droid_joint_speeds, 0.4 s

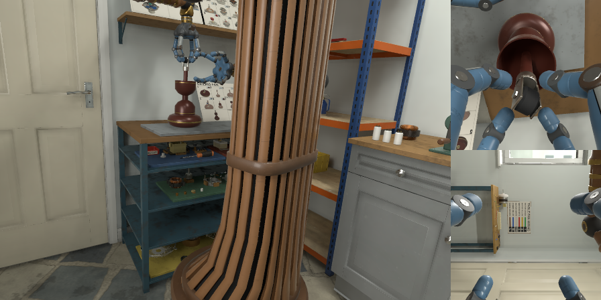R joints 103 57 -114 134 134 -55 -35, 395 -109 1189, 0 100 0, 70 0 71, 140, tips 0 -80 179, 80 0 179, 0 80 179, -80 0 179. L joints 8 97 -85 95 98 -94 21, 590 -149 1232, -1 0 -100, -40 92 0, 51, tips 0 35 179, 36 0 179, 0 -35 179, -36 0 179. Torso joints 443. Base. Camera -639 834 1123, 66 -71 -24, -73 -69 6

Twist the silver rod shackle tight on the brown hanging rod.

[0.00, 0.00, 0.00, 0.00, 0.00, 0.00, 0.00, 0.28, 0.000, 0.000, 0.000, 0.000, 0.000, 0.000, 0.000, 0.000, 0.000, 0.000, 0.000, 0.000, 0.03, 0.15, 0.16, 0.07, 0.17, -0.13, 0.09, 0.74, 0.000, 0.000, 0.000, 0.000, 0.000, 0.000, 0.000, 0.000, 0.000, 0.000, 0.000, 0.000, -0.002, 0.000, 0.000, 0.000]
